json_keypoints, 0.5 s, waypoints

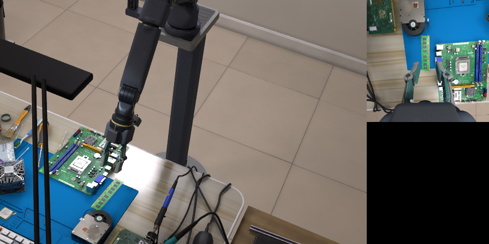R 686 50 105, 38 -2 -92, -5 -100 0, 37. Camera 1595 572 1296, -68 -24 -69, -41 90 10
{"arm": {"points": [639.9, 52.9, 216.0, 687.1, 78.9, 105.1, 684.2, 22.0, 105.2]}}

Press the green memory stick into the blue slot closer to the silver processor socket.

{"arm": {"points": [672.0, 57.8, 169.3, 724.3, 83.7, 60.6, 721.5, 26.8, 60.6]}}
